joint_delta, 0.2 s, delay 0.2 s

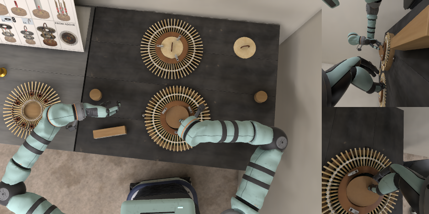R joints 97 59 -48 121 144 -133 -85, 505 -117 64, 53 38 -76, -60 -46 -65, 0, tips 14 32 104, 19 44 106, 4 44 106. L joints 83 77 -54 99 -44 51 63, 602 129 74, 45 -54 -72, 36 84 -41, 27, tips 13 -19 105, 18 -58 105, 4 -59 105. Torso joints 75. Base. Camera 430 -30 1137, 13 -1 -99, -11 -99 0

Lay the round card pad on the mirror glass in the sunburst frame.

R507500496494507497499502t500498500i500502500m500502500 L501500500500500500500501t500500500i500500500 B500500500
